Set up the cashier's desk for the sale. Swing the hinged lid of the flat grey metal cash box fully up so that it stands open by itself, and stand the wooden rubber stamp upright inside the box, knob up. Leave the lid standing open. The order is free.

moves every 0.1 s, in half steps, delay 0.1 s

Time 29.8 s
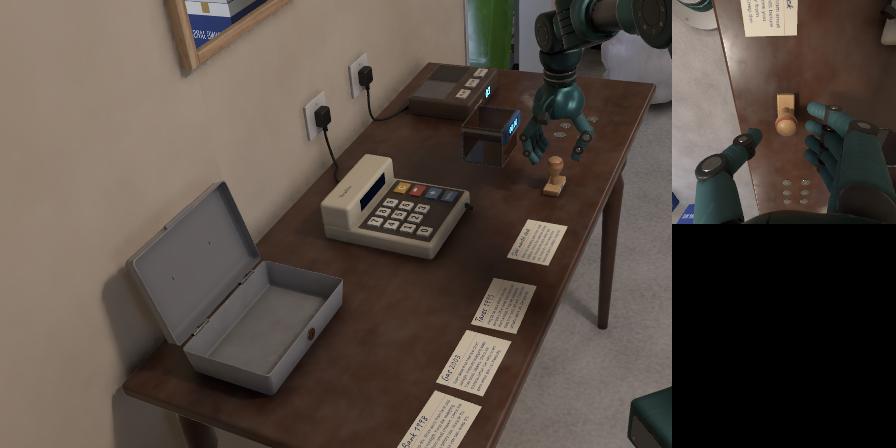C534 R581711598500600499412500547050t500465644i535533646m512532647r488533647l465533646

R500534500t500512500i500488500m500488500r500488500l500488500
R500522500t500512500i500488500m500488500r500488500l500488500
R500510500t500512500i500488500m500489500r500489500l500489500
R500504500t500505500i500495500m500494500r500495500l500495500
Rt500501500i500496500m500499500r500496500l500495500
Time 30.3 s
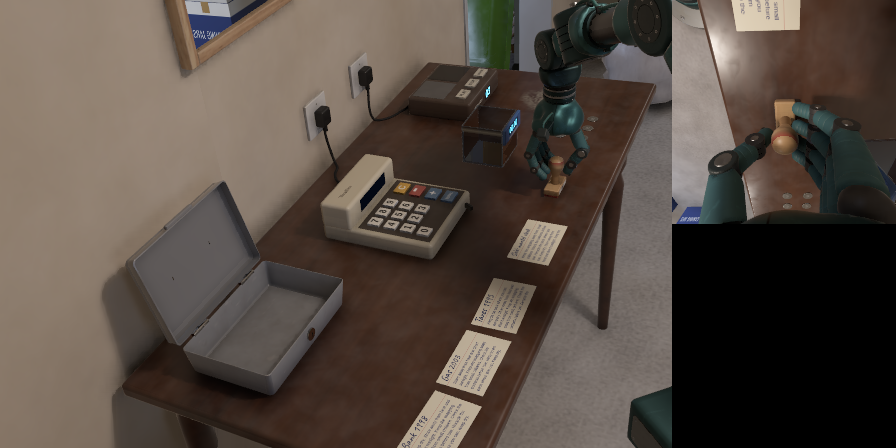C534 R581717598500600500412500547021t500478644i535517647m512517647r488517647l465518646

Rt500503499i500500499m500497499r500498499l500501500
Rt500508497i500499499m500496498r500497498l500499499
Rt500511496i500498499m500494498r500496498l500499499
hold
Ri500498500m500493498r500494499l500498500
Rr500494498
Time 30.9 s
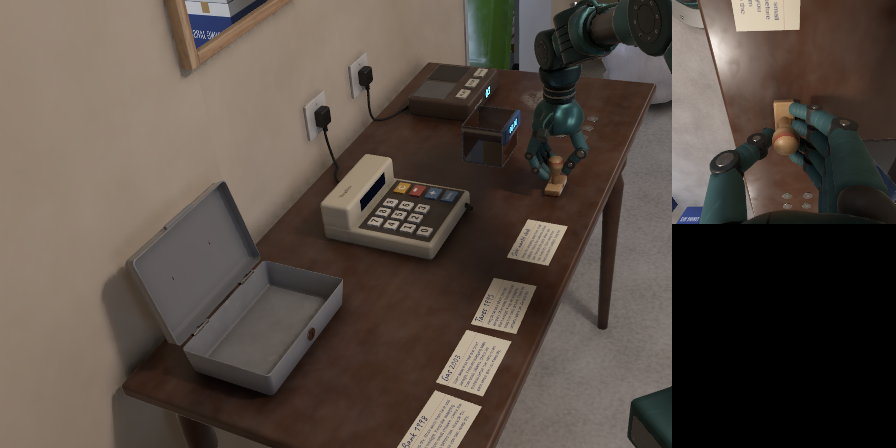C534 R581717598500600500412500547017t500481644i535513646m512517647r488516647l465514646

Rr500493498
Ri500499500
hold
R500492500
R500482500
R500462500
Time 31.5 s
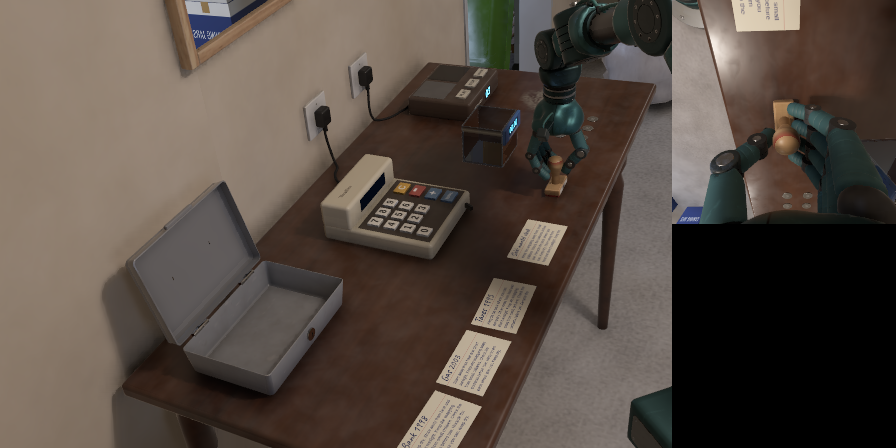C534 R581717598500600500412500547017t500481644i535512646m512517647r488516647l465513646

R500450500
R500460500
R500484500
Rm500492498l500499500
hold
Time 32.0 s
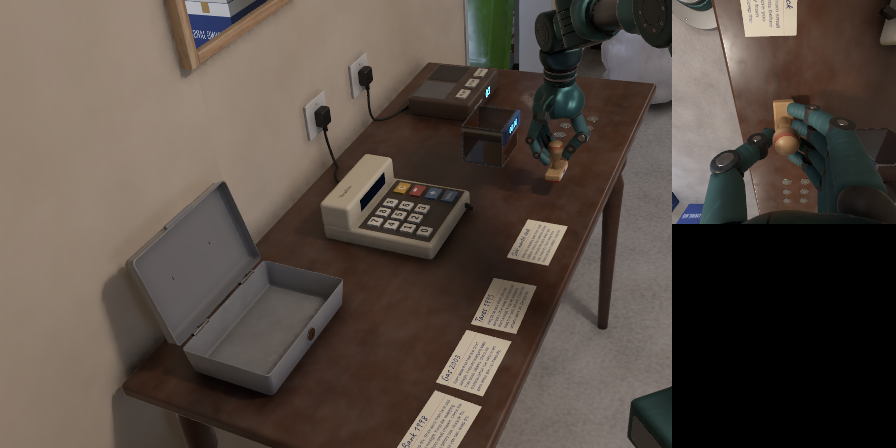C534 R581709598500600500412500547017t500481644i535512646m512517647r488516647l465513646

hold
R498460500
R494422497
R476400486502496500500
R455414470500494500500
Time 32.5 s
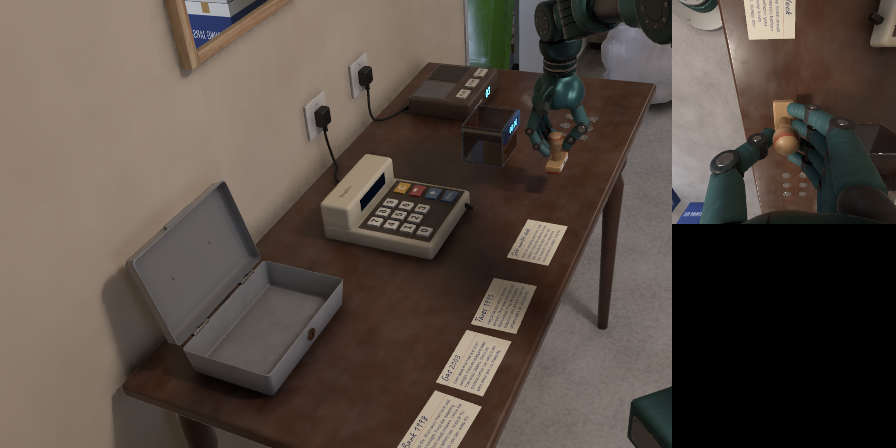C534 R580701598500600500412500547017t500481644i535512646m512517648r488516647l465512646

R429438453500494500500
R416468445m500491497r500493498
R405488439502498500500
R403494438502500500500
R404500436502502500500
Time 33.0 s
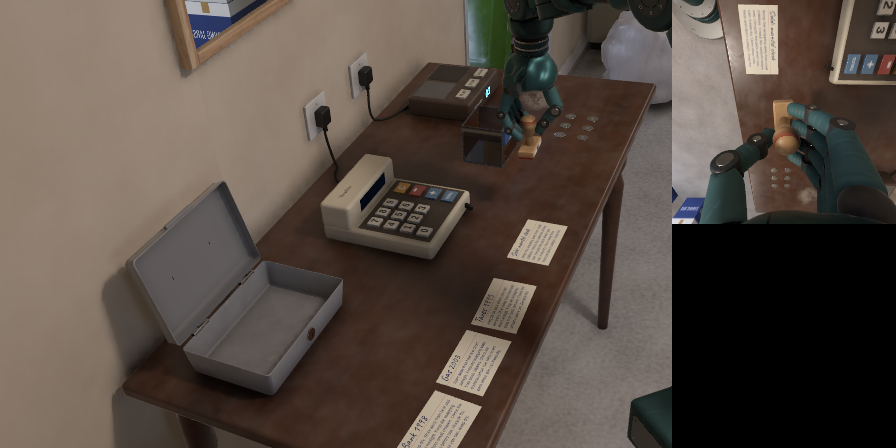C534 R563687586500600501410499544017t500481644i535512646m512517648r488516647l465512646

R406500437502504502500
R406500437502504502500
R406500437500506502500
R404498436502506502500
R404500436502506502500
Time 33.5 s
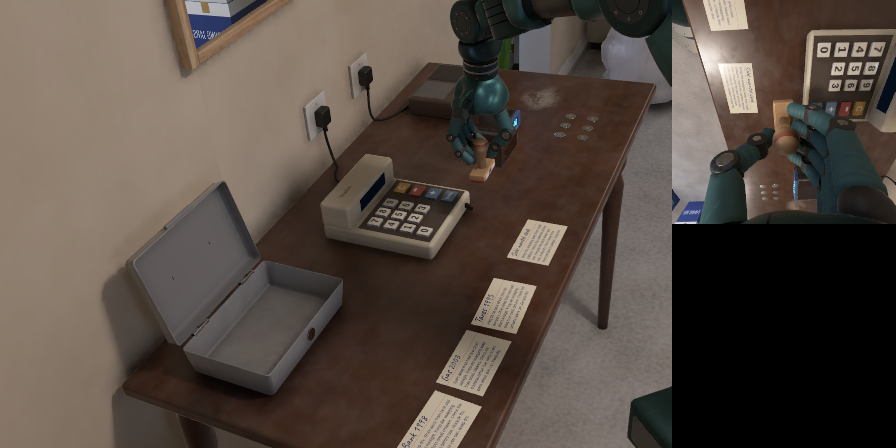C534 R538687570499600502412498547017t500481644i535512646m512517648r488516647l465512646

R407500439502506502500
R405500439502506502500
R408498437501508504500
R406500437501508504500
R406500437499506504500
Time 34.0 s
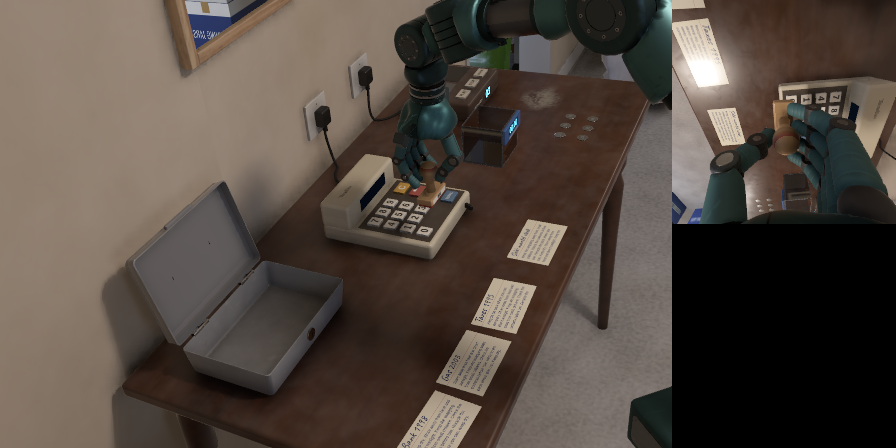C534 R516687555498600504414496552017t500481644i535512646m512517648r488516647l465512646

R406502437499506504500
R405500439501506504500
R404500436501506504500
R404500436
R405500439500502502500
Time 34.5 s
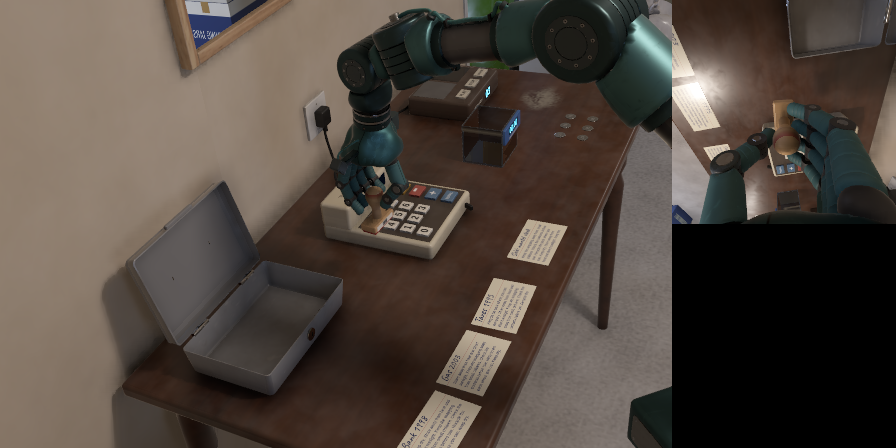C534 R489687537495600505418493557017t500481644i535512646m512517648r488516647l465512646

R405500439
R406500437499500504500
R406500437499494504500
R405502439500488502500
R405514439500486500500
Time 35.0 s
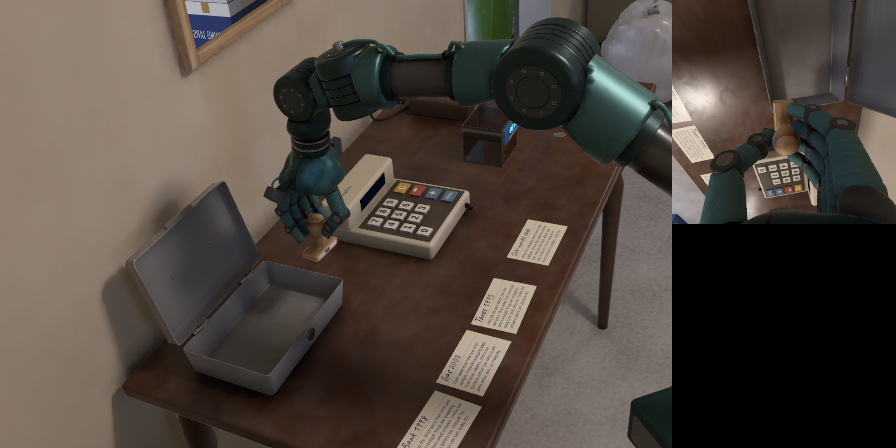C534 R465687521493600505418491557017t500481644i535512646m512517648r488516647l465512646

R412528444500486500500
R431556453500490500500
R449582467500492502500t500507498m500490496
R473594483
R489588494
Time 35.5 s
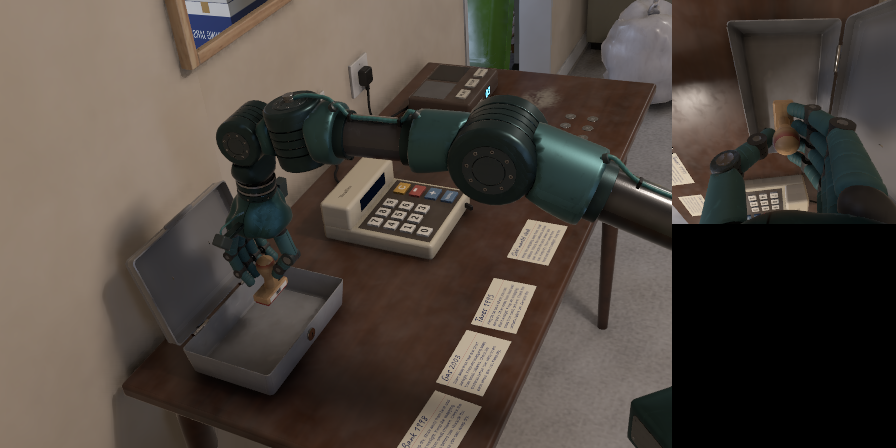C534 R445698508493600504413492548017t500481644i535512646m512517647r488516647l465512646

R498574500500500500500
R500556500
R500538500
R500522500
hold
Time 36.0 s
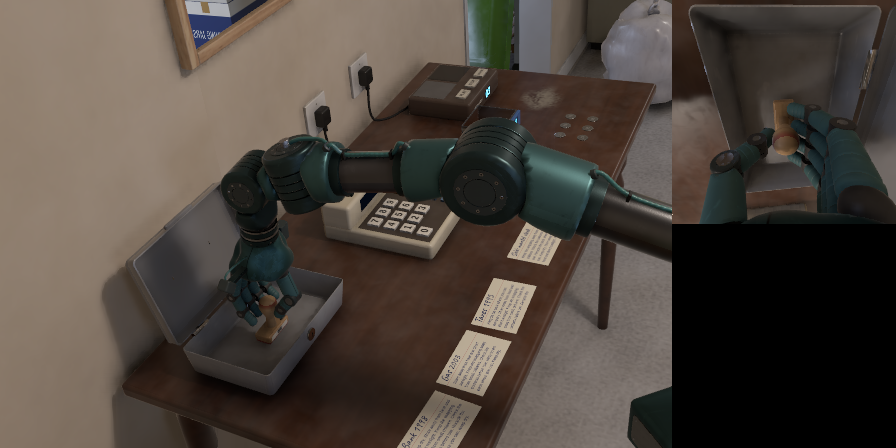C534 R443715507493600504412492547017t500481644i535512646m512516647r488516647l465512646

R500504500
hold
hold
Rt500506499m500494498r500495499
R502504500t500502500m500498500r500498500
Rt500499500m500501500r500501500
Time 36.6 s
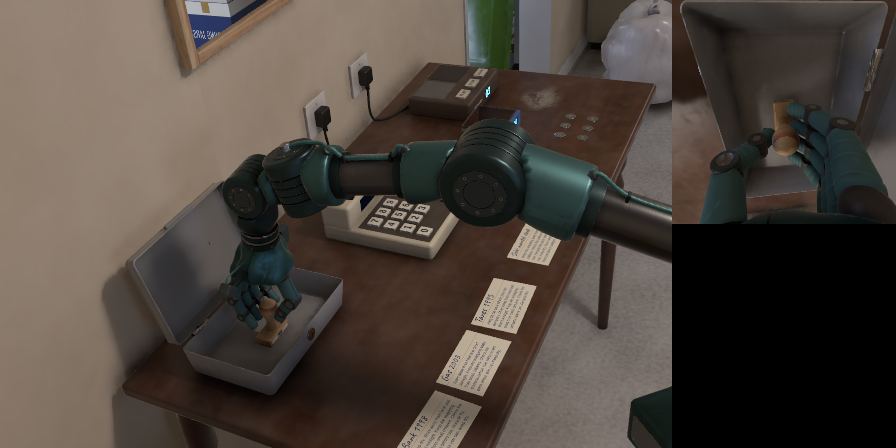C534 R443717507492600504412491548017t500481644i535512646m512516647r488516647l465512646

R500502500i500501500l500501500
Rt500499500i500502500m500501500r500501500l500502500
Rt500499500m500501500r500502500
Rt500496500i500504500m500503500r500504500l500504500
Rt500493500i500509501m500508500r500508500l500509501
